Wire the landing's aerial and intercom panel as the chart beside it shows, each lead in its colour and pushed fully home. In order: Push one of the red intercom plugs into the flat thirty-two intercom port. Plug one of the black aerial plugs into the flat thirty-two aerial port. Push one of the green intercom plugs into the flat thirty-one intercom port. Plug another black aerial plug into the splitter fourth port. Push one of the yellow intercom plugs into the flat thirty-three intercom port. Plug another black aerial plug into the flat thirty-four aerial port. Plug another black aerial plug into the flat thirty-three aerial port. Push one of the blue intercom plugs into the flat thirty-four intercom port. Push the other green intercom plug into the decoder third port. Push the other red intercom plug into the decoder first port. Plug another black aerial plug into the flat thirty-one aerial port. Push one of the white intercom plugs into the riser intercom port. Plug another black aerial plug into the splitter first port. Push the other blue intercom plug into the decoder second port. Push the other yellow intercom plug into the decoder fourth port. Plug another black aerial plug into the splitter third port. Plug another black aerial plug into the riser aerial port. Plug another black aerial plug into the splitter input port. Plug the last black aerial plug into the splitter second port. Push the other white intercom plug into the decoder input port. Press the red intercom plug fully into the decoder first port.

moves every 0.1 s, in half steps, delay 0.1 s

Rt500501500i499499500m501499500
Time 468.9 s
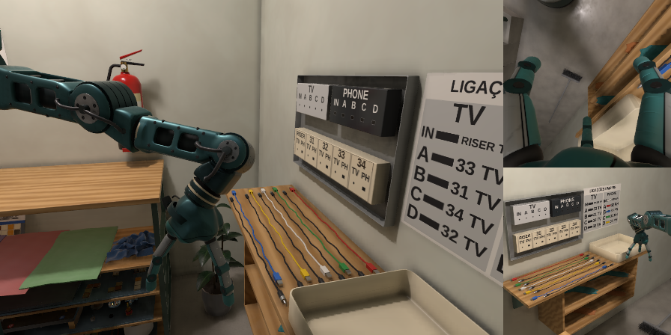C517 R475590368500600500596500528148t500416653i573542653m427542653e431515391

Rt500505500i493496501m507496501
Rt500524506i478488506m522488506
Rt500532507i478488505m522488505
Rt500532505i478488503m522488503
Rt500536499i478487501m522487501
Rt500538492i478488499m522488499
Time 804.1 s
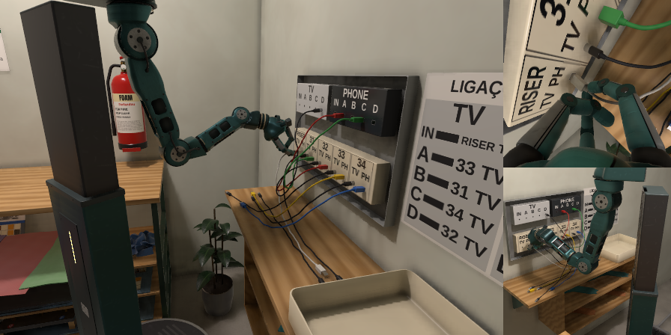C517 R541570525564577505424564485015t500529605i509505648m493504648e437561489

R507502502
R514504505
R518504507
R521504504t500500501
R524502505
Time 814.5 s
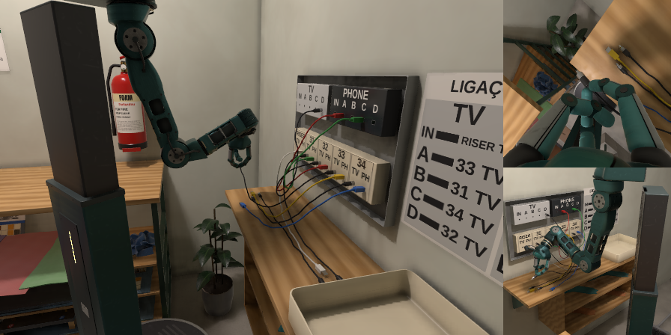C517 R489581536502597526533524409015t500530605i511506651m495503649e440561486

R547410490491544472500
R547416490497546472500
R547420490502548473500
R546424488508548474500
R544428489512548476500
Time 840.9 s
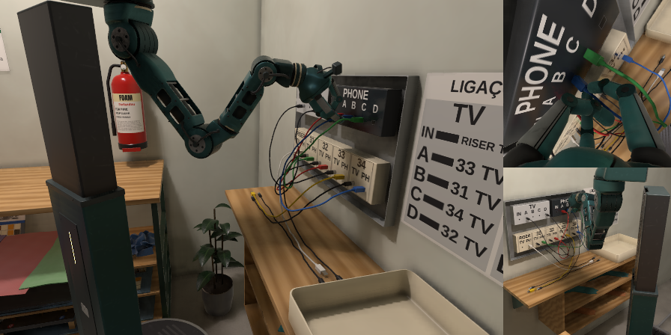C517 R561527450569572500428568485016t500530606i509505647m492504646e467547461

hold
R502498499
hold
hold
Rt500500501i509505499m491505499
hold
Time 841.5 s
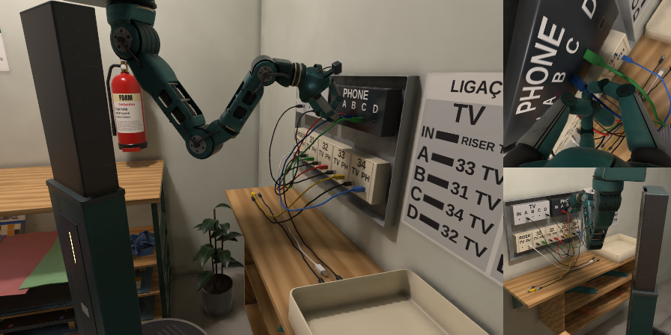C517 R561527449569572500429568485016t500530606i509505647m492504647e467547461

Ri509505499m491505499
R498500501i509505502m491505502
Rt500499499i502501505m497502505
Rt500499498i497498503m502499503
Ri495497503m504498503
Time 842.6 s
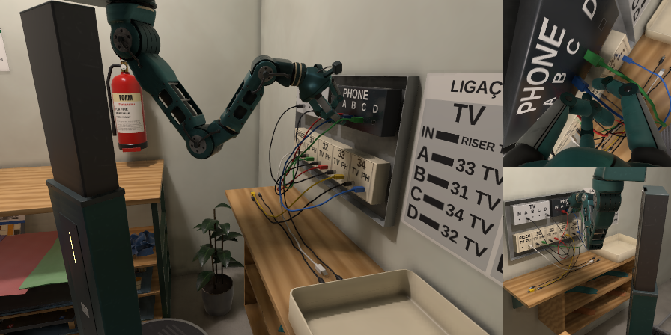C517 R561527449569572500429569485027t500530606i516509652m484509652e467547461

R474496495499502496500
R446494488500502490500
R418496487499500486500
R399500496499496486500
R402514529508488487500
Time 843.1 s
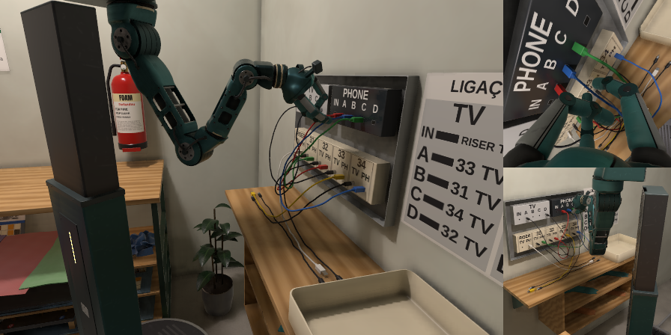C517 R545526447576565499435575485027t500530606i516509653m485509652e454554461

R416532565519478488500
R434548589528472494500
R446556598532470499500
R453560598537470502500
R454562595541470504500
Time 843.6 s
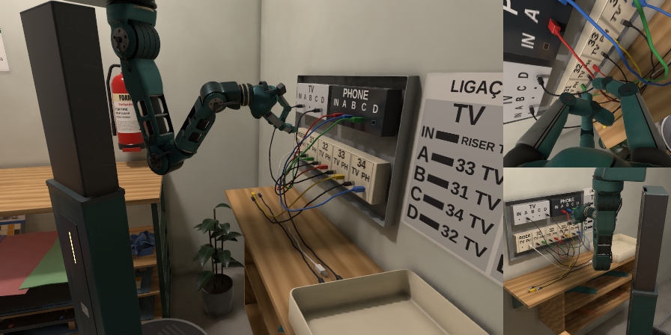C517 R528537470575558532442581490027t500530606i516509653m485509652e430563472

R452564593540472507500
R454564595540474510500
R455566596536474511500
R455566596531474512500
R456568595523474510500
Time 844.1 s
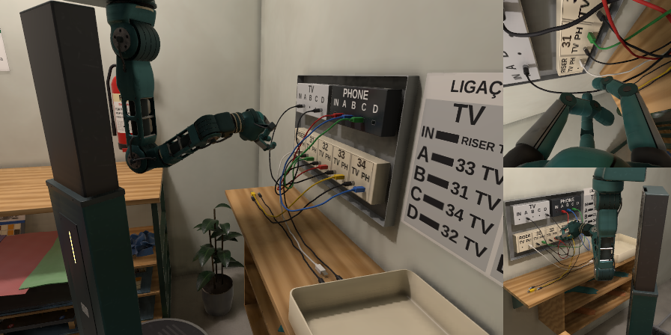C517 R515554496559546566436577503027t500530606i516509653m485509652e411564480

R456570595510472507500
R462570596494472499500
R470570597482472489500
R476568591469474478500
R480568583458476471500
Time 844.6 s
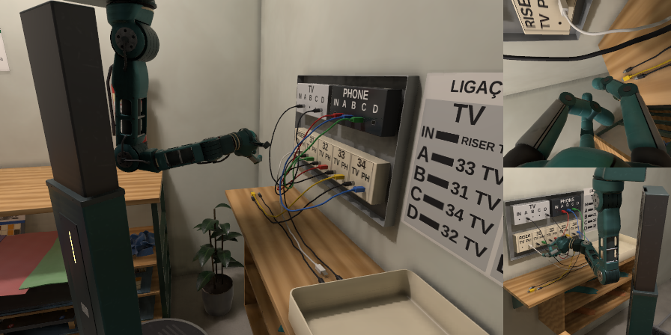C517 R506573522544550574441579481027t500530607i516509653m485509652e404563478

R479574578456476468500
R479580578458476471500
R483588578463474478500
R489594576469472486500
R498596567478468494500
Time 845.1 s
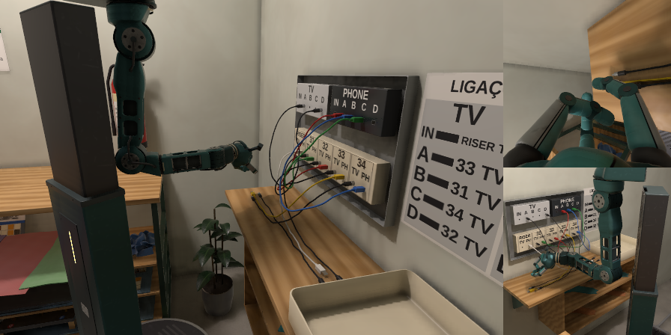C517 R501595542541565564467576444027t500530606i516509653m485509652e409564475

R503590558485466504500
R506572541492470509500
R504550525496476511500
R502524509499486508500
R500506503
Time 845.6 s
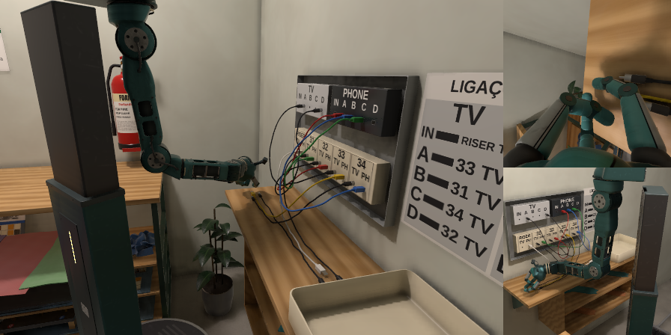C517 R501612552522571566478570432027t500530606i516509653m485509652e425564480

hold
hold
hold
hold
R506512508
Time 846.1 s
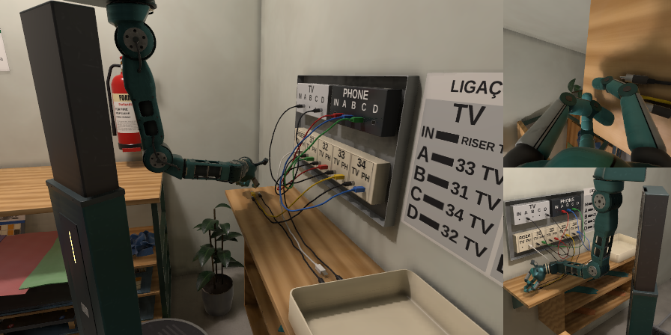C517 R501612552521572566478570432027t500530607i516509653m485509652e425564480

R510524513
R508532511
R502532503
R489522496
R477508490
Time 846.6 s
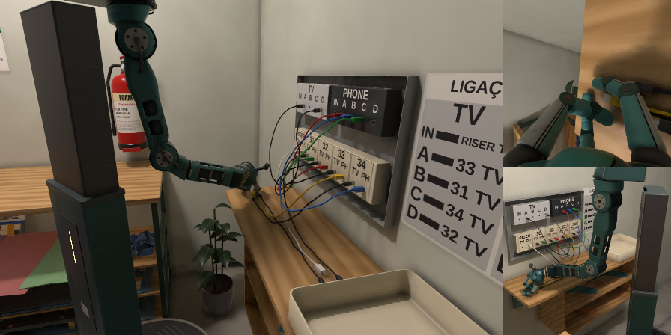C517 R502619554522571567478570432026t500530606i515509652m485509652e429563482

R468504484m499500501
R466504485i502501501
R468504487i503502502m497501502
R470500487498498501500i504502502m496502503
R484488482498492501500i505503502m495503503
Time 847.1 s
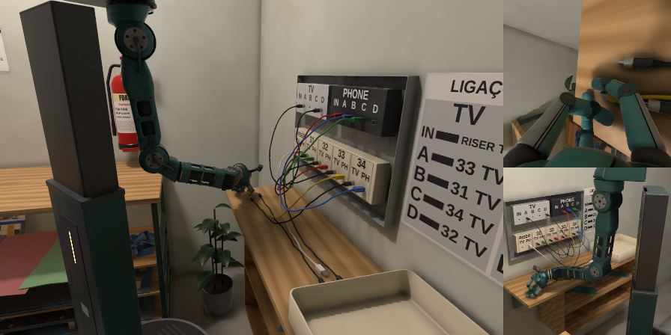C517 R494618550522572566478570432027t500530606i515509653m485509653e421564479

R500474477498484501500m495503502
R513472468500476500500i501500500m498501500
R516482458500468500500i498499499m502499498
R517490452500464500500i497498499m503498498
R517492452498462501500
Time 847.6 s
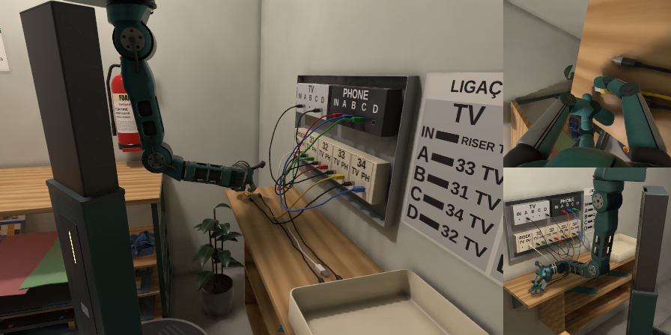C517 R495613541506572570495570429030t500530606i517510653m483510653e429563479

R515494454498464501500m502499499
R512496459498468501500
R506496475498480501500
R503498490
R500500500500498500500
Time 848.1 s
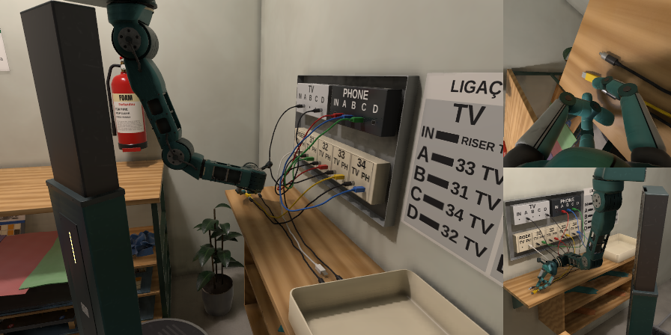C517 R498612533491572569510569429028t500530607i516509653m484509652e443560479

R498500501
hold
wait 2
Ri503502500m497502500
hold
hold
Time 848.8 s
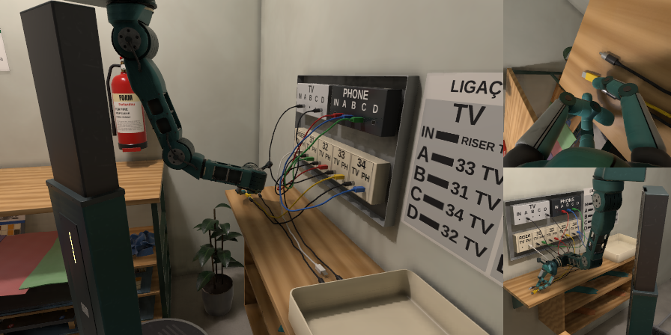C517 R497612533491572569510569429030t500530607i518510653m483510652e443560479

hold
hold
hold
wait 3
R502500516501502502500
R504504529501504502500
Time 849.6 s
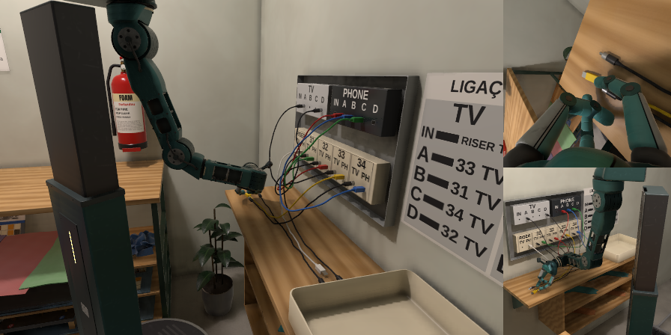C517 R498612534491572569510570429032t500530607i519511653m481511652e443560479

R504514529
R503526520500502500500
R501530512500502500500
R501526504
R500516500
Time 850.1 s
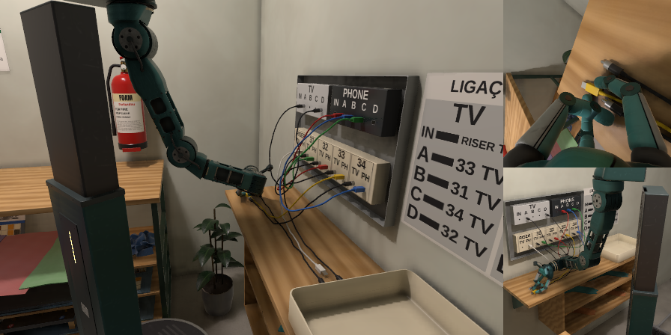C517 R498618539492571569508570429032t500530606i518511653m481511652e446559481

hold
hold
Ri492496501m509495501
Ri487493497m512493498
Ri489494497m510494498
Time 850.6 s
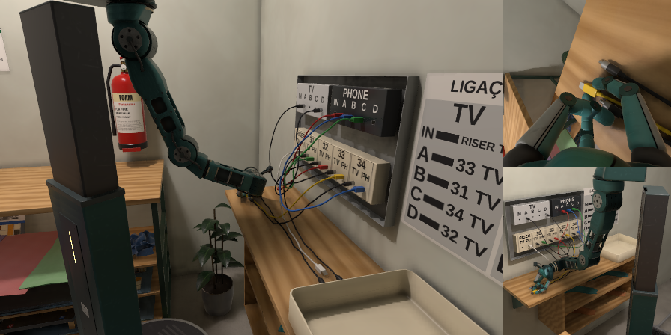C517 R498618539492571570508570429025t500530606i514508653m486508653e446559480

Ri492497497m506497498
Ri493498497m506498498
Ri493498497m506498498
Ri493498497m505498498
hold
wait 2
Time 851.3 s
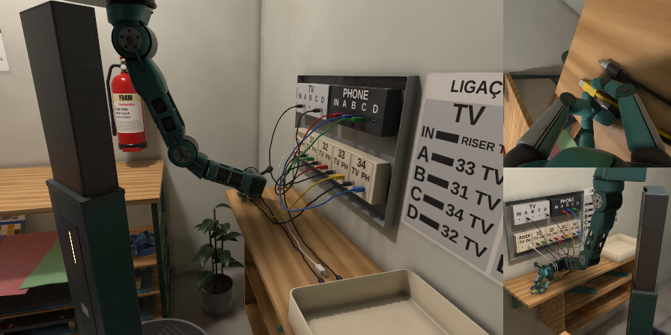C517 R498618539492571570508570429025t500530606i514508653m486508653e446559480

R498494501
R498484501
R500474500
R500468500
R499464498
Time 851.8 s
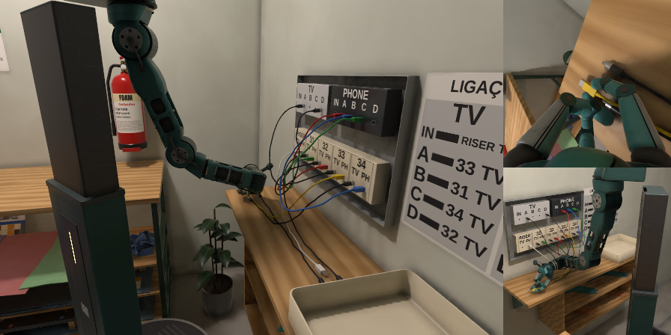C517 R498614539492572569508570429025t500530606i514508653m486508654e444560480

R497464500500500500500
R497478500
R498492501
hold
hold
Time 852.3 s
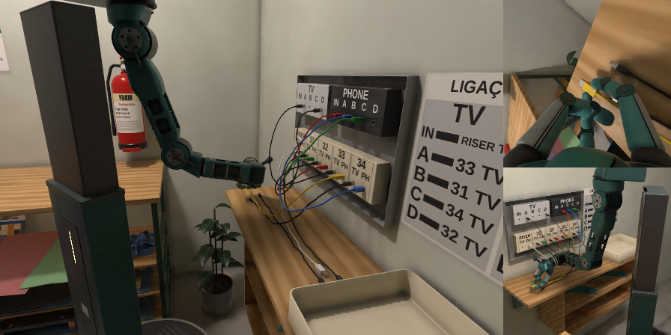C517 R498609539492572569508570429025t500530607i514508653m486508654e441561480

hold
hold
R502498499
R501486492500506493500
R500470483500512483500
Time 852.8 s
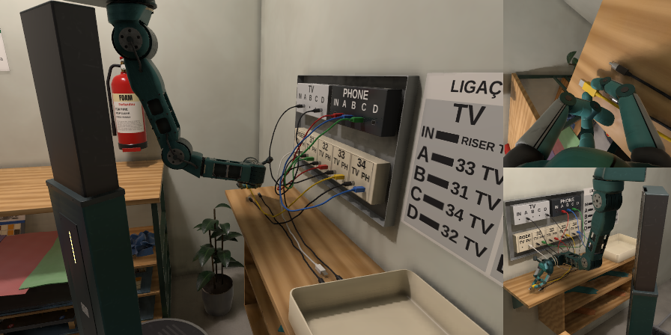C517 R498608538494572569508569429025t500530606i514508653m486508654e440561480

R498450464499516476500
R500434447495522474500
R504422432493526478500
R508416421491528484500
R515416414486528495500
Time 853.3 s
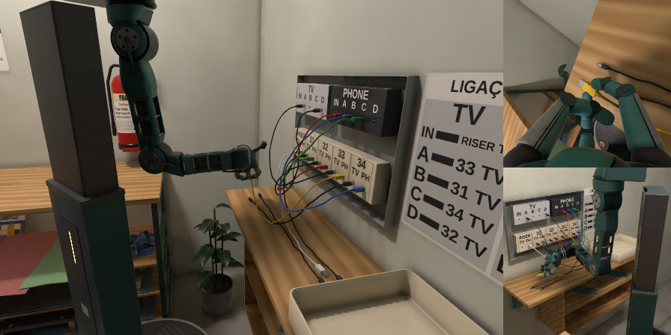C517 R500590523523574564506564423025t500530606i514508653m486508654e422564477

R521418412486528505500
R529420408487532512500
R533422408488534517500
R539424408489538518500
R543426410490540520500
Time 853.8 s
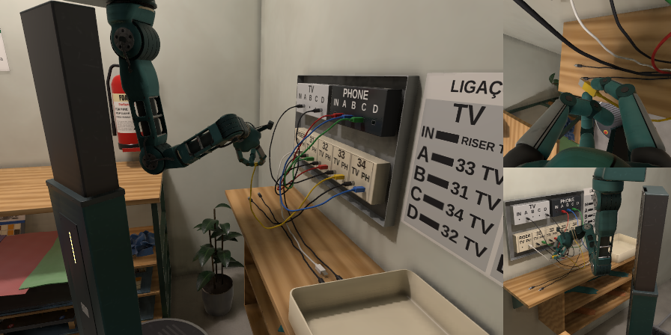C517 R507569499531583546477554419025t500530607i514508653m486508654e430563474

R546430411493542520500
R544430409495542516500
R542430406498544514500
R538430404498546511500
R536432401500546510500
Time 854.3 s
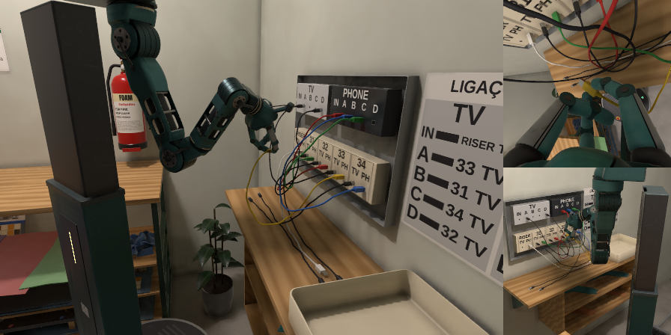C517 R518551474533589531440545434025t500530606i514508653m486508654e449557463

R533434400500548507500
R530434400502548503500
R528436401503548500500
R530438400504548499500
R534442399503546498500
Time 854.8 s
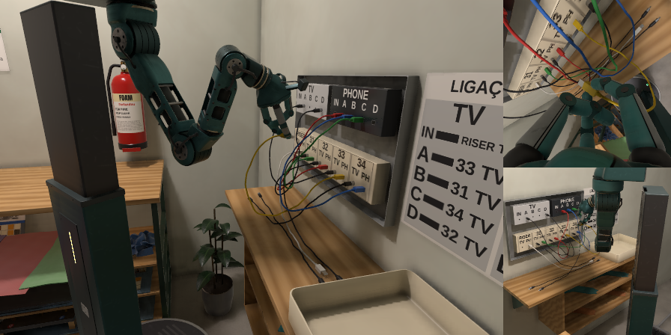C517 R526534447541589518416545468025t500530606i514508653m486508654e460547449

R550448403502544493500
R567458410500542490500
R588470424499536488500
R602482443498528487500
R607494472498518484500
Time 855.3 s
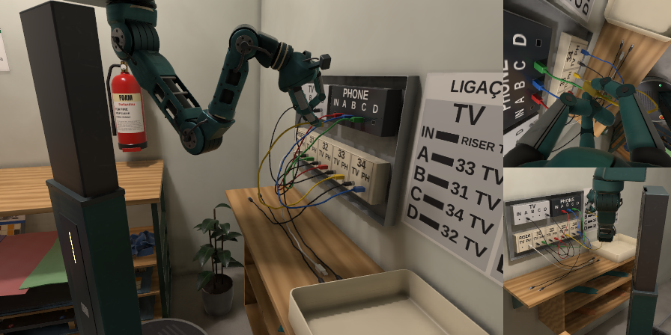C517 R546524424551586504414551499025t500530606i514508653m486508654e469537443

R600502497497508482500
R581504514502502483500
R558502521505500486500
R530500517503498490500
R510500507501498494500
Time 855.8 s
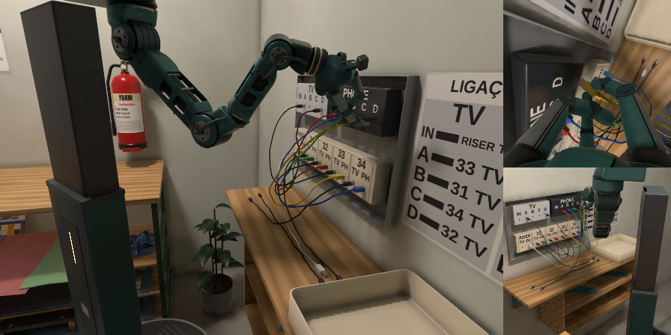C517 R565523425561579504421561503025t500530607i514508653m486508654e474535446

hold
R498502501
hold
hold
hold
hold
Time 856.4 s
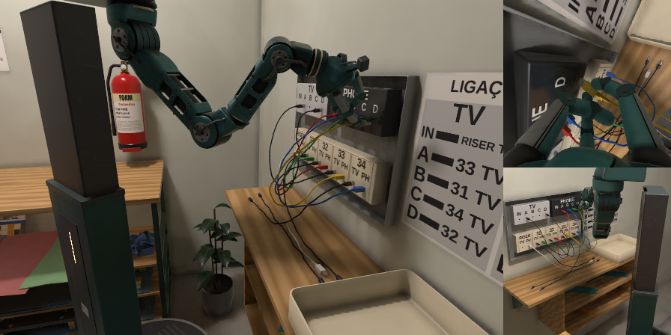C517 R565524426562578505421562502025t500530606i514508653m486508654e474535447

hold
hold
hold
R507498502495496496500
R511498504492492493500
R511500504495492494500
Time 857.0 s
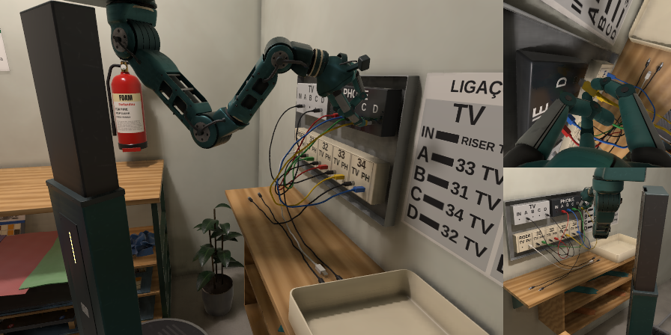C517 R566523426564577504423564498025t500530606i514508653m486508654e474535447

R507500502
R508500501
R510500503
R510500503
R510500503
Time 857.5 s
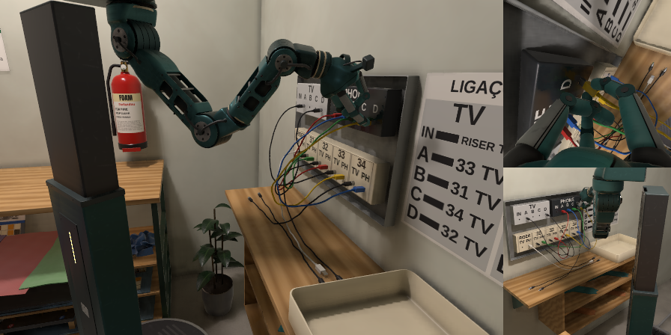C517 R568523427564576505424565497025t500530606i513508653m486508654e474535447

R508500501
hold
hold
hold
hold
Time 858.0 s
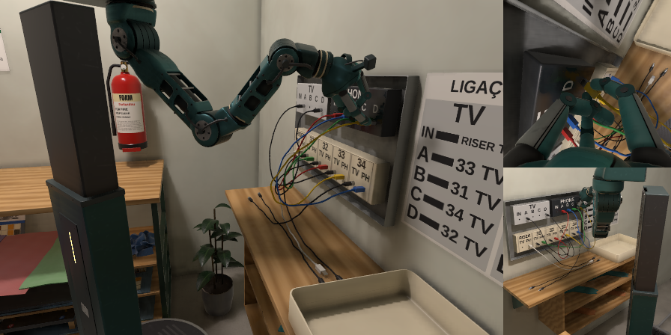C517 R569523427564576505424565497025t500530607i513508653m485508654e475534447

R500502500
R494502499
R489502498
R485502496
R482500496
R484498495
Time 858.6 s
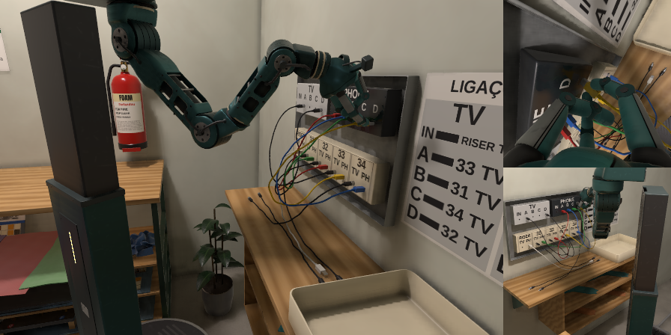C517 R566524426565576505424565497024t500530607i513508653m486508654e473536447

R490498497
R497500500
hold
hold
hold
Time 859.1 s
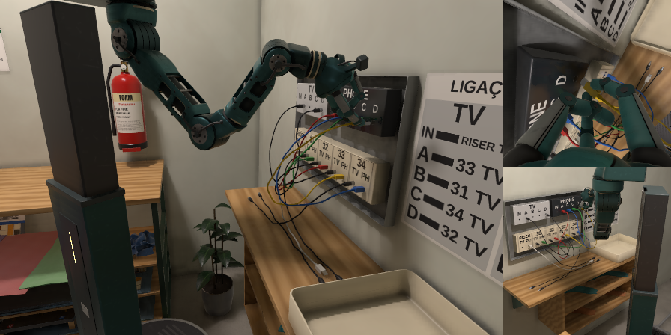C517 R565524426565576505424565497025t500530606i513508653m486508654e472536446

hold
hold
R503500500498494501500
R506500501496488501500
R507498502496484501500
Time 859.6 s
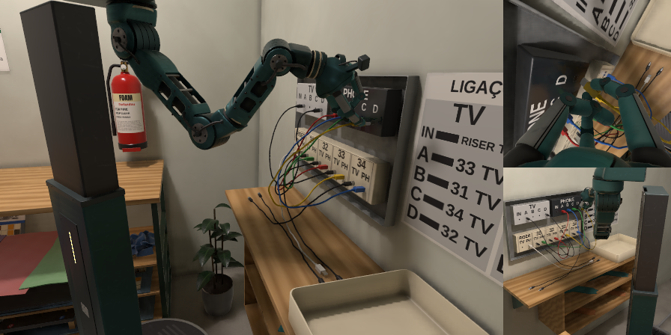C517 R565524426564577506424564493025t500530606i513508653m486508654e473536445

R507498502496484501500
R506496501496484501500
R504498502496486501500
hold
hold
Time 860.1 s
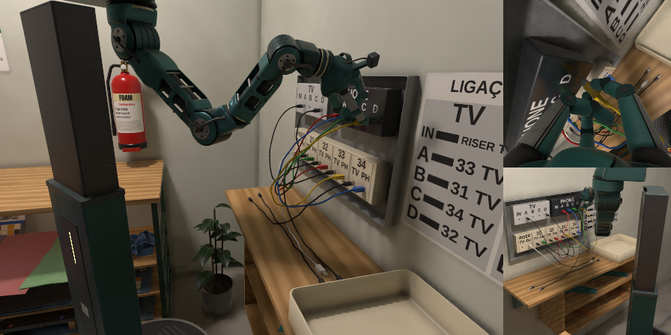C517 R567523427562577511425563481024t500530607i513508653m486508654e474533443

R500500500500498500500
hold
R500500500500500500500
hold
hold
hold
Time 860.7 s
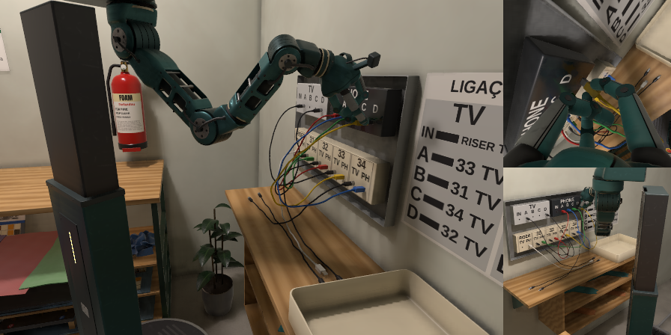C517 R567523426562577512425563481024t500530607i513508653m486508654e474532443

hold
R500500500498500501500
R501502502497500500500
R504500502497500500500
R507500502
R510498503
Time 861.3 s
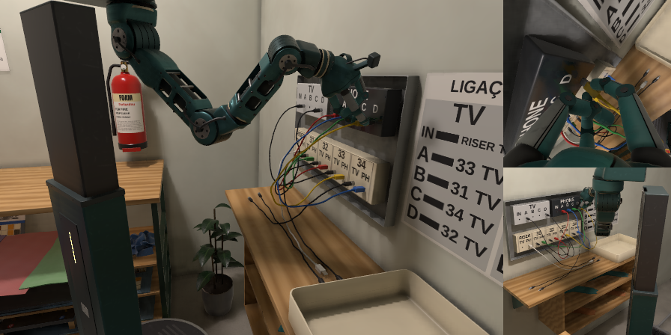C517 R567523427562578510425563480025t500530606i513508653m486508654e475532443

R510500503
R510500503
R507500502
R506500501
R504500502
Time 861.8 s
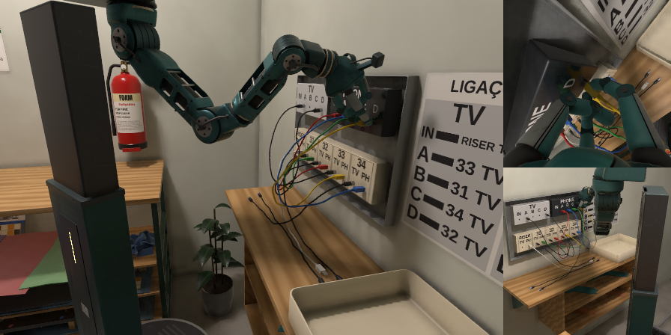C517 R569523427562578510425563480025t500530606i513508653m485508654e476531444

hold
hold
hold
R507500502
R511500502
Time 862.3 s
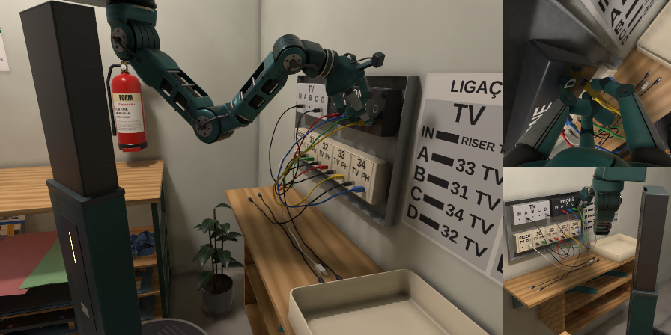C517 R569523427562578510425563480025t500530607i513508653m485508654e476531444

R512500503
R514502505
hold
hold
hold
